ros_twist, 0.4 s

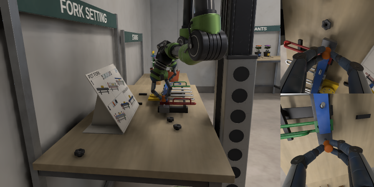R 202 -527 113, 17 0 -99, 99 0 17, 10, tips 0 -14 144, 12 14 146, -12 14 145. L 210 -10 112, -17 -3 -99, 97 17 -17, 11, tips 0 14 145, 12 -12 146, -12 -14 146. Base. Camera 150 1046 396, 16 -96 -24, -99 -16 -4

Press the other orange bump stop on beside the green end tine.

right_twist: {linear: {x: 0.001, y: 0.004, z: -0.046}, angular: {x: 0.00, y: 0.00, z: 0.00}}
right_gripper: {position: 0.000}
right_thumb: {thumb_x: 0.000, thumb_y: 0.000, thumb_z: 0.000}
right_index: {index_x: 0.000, index_y: 0.000, index_z: 0.000}
right_middle: {middle_x: 0.000, middle_y: 0.000, middle_z: 0.000}
left_twist: {linear: {x: -0.003, y: 0.007, z: -0.044}, angular: {x: 0.00, y: 0.00, z: 0.00}}
left_gripper: {position: 0.000}
left_thumb: {thumb_x: 0.000, thumb_y: 0.000, thumb_z: 0.000}
left_index: {index_x: 0.000, index_y: 0.000, index_z: 0.000}
left_middle: {middle_x: 0.000, middle_y: 0.000, middle_z: 0.000}
cmd_vel: {linear: {x: 0.000, y: 0.000}, angular: {z: 0.000}}
